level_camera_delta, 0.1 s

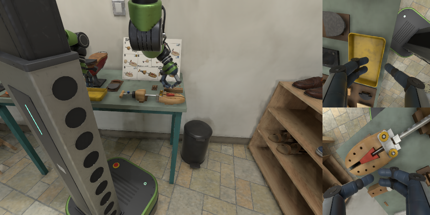R 64 404 808, 9 99 -6, -85 11 52, 8, tips 0 -13 129, 12 12 130, -12 11 130. L -393 384 751, 1 98 17, 0 17 -98, 36, tips 0 27 145, 12 -25 146, -12 -26 146. Base. Camera 1265, 1 56 83, 100 -2 0

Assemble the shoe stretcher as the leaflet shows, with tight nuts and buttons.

R497497504510488505512t500495500i500506500m500506500 L500500500t500500500i500500500m500500500 B500500500
